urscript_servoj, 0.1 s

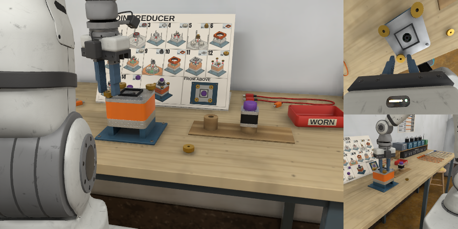R joints -12 8 120 0 51 -144, 460 87 123, 1 0 -100, -40 -92 0, 32. Torso joints 405. Base. Camera -222 -220 334, 91 21 -35, 22 -97 -1
servoj([-0.2180, 0.1435, 2.0951, -0.0078, 0.8980, -2.5100])
rq_move(180)
set_torso([0.405])
set_base([0.000, 0.000, 0.0000])

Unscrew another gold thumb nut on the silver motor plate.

servoj([-0.2189, 0.1449, 2.0935, -0.0096, 0.9014, -2.0458])
